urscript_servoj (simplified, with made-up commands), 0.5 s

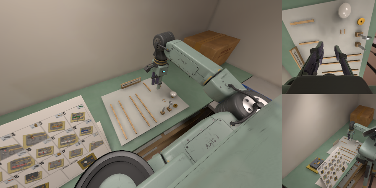R joints 97 100 -78 101 -78 100 -76, 573 -351 116, 0 1 -100, -99 14 0, 34. Torso joints 607. Base. Head -30 48. Camera 224 -40 535, 58 -34 -74, -50 -87 0
servoj([1.6936, 1.7409, -1.3597, 1.7627, -1.3557, 1.7378, -1.3225])
rq_move(183)
set_torso([0.607])
set_base([0.000, 0.000, 0.0000])
set_head([-0.5241, 0.8363])

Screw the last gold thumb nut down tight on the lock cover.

servoj([1.8727, 1.7196, -1.3789, 1.8064, -1.3777, 1.7152, -1.7515])
set_torso([0.606])
